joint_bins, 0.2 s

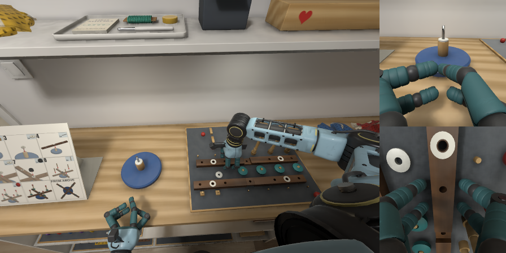R joints 30 71 -52 110 67 -78 57, 395 -337 25, 0 0 -100, 93 -36 0, 41, tips 19 -29 131, 19 29 131, -19 28 131, -19 -29 131. L joints -44 3 -18 116 -19 14 98, 375 70 72, 94 -34 -5, -34 -94 0, 0, tips 1 0 132, 19 -13 106, -19 -13 105, -19 13 105. Torso joints 723. Base. Head -24 46. Camera 125 -34 625, 64 -28 -72, -41 -91 0

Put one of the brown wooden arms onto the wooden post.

128 128 128 128 128 128 128 72 128 133 129 128 124 128 128 124 128 128 132 128 128 128 128 128 128 128 128 0 128 128 128 128 128 128 128 128 128 128 128 128 128 128 128 128 128 128
